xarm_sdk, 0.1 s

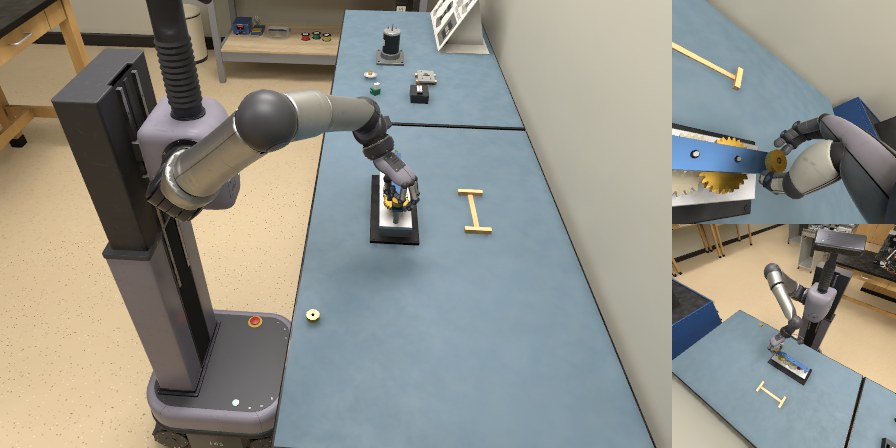R 488 -41 102, 0 0 -100, 82 -57 0, 31, tips 12 18 104, 20 62 106, 6 61 105, -9 34 55. Base. Camera 414 -879 770, -5 75 -66, 100 8 0
arm.set_servo_cartesian([487.6, -41.2, 102.1, -179.9, 0.2, 55.3])
arm.set_gripper_position(325)
arm.move_thumb(12.4, 17.7, 104.3)
arm.move_index(19.5, 61.5, 105.7)
arm.move_middle(5.5, 60.8, 105.2)
arm.move_ring(-8.7, 34.0, 55.4)
base.move(0.0, 0.0, 0.0)

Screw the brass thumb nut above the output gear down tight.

arm.set_servo_cartesian([487.1, -41.1, 102.3, -179.9, 0.1, 90.8])
arm.set_gripper_position(323)
arm.move_thumb(12.6, 18.1, 104.4)
arm.move_middle(5.5, 60.1, 105.2)
arm.move_ring(-8.7, 34.2, 54.9)
base.move(0.0, -0.1, 0.0)
